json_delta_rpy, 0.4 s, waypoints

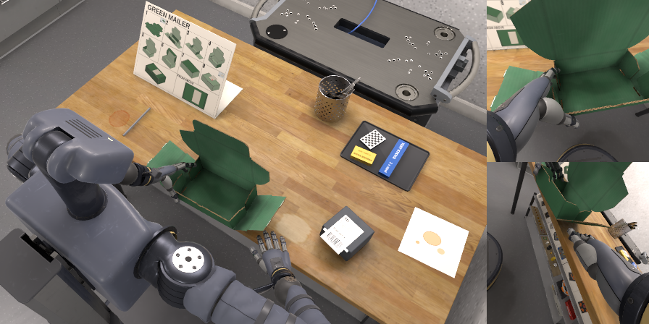R 317 -284 781, 10 9 -99, 67 73 13, 28, tips 56 104 74, 26 141 100, 4 153 102, -17 145 97, -40 123 85. L 361 95 800, 3 -56 -83, -97 -20 10, 96, tips 13 -10 127, 29 -144 95, 8 -146 106, -13 -131 105, -31 -125 83. Base. Camera -102 -491 2063, 45 32 -83, 59 -81 0

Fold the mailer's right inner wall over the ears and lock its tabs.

{"right": {"position": {"x": 0.4, "y": 0.0, "z": -0.2}, "grip": 0.29, "thumb": {"thumb_x": 0.1, "thumb_y": 0.0, "thumb_z": 0.0}, "index": {"index_x": 0.2, "index_y": 2.2, "index_z": -3.1}, "middle": {"middle_x": -0.1, "middle_y": 0.0, "middle_z": 0.0}, "ring": {"ring_x": -0.8, "ring_y": -0.5, "ring_z": 0.4}, "little": {"little_x": -0.2, "little_y": 0.6, "little_z": 0.2}}, "left": {"position": {"x": 2.5, "y": -3.1, "z": 3.9}, "rotation": {"roll": 2.4, "pitch": 3.1, "yaw": 0.2}, "thumb": {"thumb_x": -0.1, "thumb_y": -0.8, "thumb_z": 0.1}, "index": {"index_x": -7.4, "index_y": -1.8, "index_z": -2.3}, "middle": {"middle_x": 5.4, "middle_y": 4.9, "middle_z": 3.8}, "ring": {"ring_x": 0.2, "ring_y": -0.2, "ring_z": 0.2}, "little": {"little_x": -0.6, "little_y": -0.6, "little_z": 0.3}}}
